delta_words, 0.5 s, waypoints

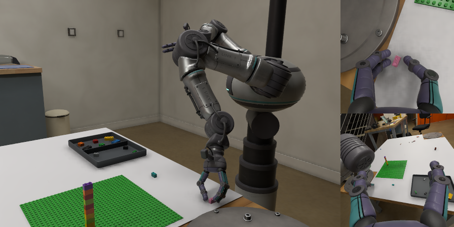R 21 14 986, -57 16 -81, -80 12 59, 83, tips 0 -50 96, 8 49 97, -8 49 97. L 97 338 607, -15 81 -57, -80 24 55, 17, tips 0 14 96, 8 -14 97, -8 -13 97. Camera 352, 0 23 97, 100 -1 0

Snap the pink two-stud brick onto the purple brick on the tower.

R right 0 L right 0 tipaway 0 close 17t500487500i500499500m500514498
